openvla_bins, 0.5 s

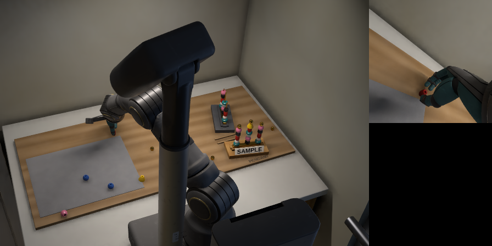R -244 20 1636, -5 74 67, -7 -67 74, 19, tips 13 23 105, 20 55 106, 6 55 105. Base. Camera 1160, 5 -74 -67

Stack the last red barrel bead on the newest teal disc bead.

128 130 131 128 128 128 0 128 135 126 127 123 127 127 124 127 128 128 128
